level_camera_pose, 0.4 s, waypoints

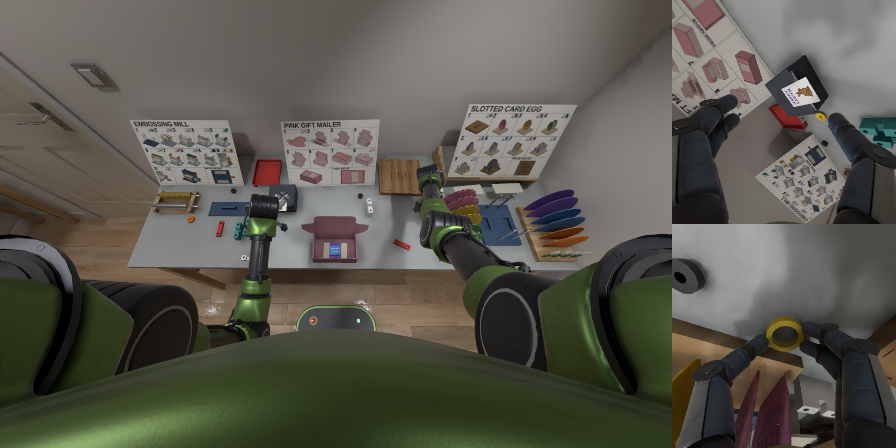R 406 904 484, 11 99 8, -48 -2 88, 35, tips 0 -26 145, 12 27 146, -12 25 147. L -224 746 429, 10 72 69, -64 58 -50, 100, tips 0 59 145, 12 -58 147, -12 -58 147. Base. Head 0 64. Camera 931, 0 90 43, 100 0 0
R602726371511599508452498588035t500500500i500500500m500500500 L444687357510572569436558450100t500500500i500500500m500500500 B500500500 E500500

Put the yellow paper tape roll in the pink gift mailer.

R598712369512599508452499588020t500503499i500497499m500496499 B500501500
